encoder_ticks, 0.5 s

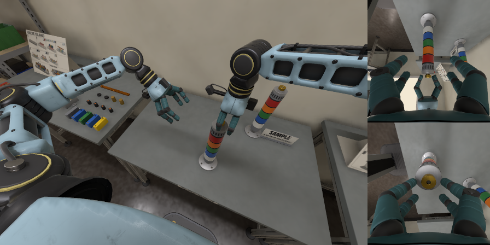R joints 117 9 -112 86 119 -77 72, 452 18 342, -1 -1 -100, 100 -7 -1, 44, tips 18 -30 131, 19 30 131, -19 30 131, -19 -30 131. L joints 62 73 -59 108 121 -71 -150, 449 200 336, 3 -70 -72, 100 4 0, 80, tips 19 48 131, 19 -48 131, -19 -48 131, -19 48 131. Torso joints 756. Base. Camera 123 33 711, 57 26 -78, 41 -91 0
3385,2145,774,3029,3406,1176,2873,44,18,-30,131,19,30,131,-19,30,131,-19,-30,131,2751,2878,1373,3275,3421,1240,340,80,19,48,131,19,-48,131,-19,-48,131,-19,48,131,756,0,0,2048

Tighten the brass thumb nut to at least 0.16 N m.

3308,2125,852,2954,3326,1108,2115,44,18,-30,131,19,30,131,-19,30,131,-19,-30,131,2752,2878,1373,3275,3421,1239,341,80,19,48,131,19,-48,131,-19,-48,131,-19,48,131,756,0,0,2048
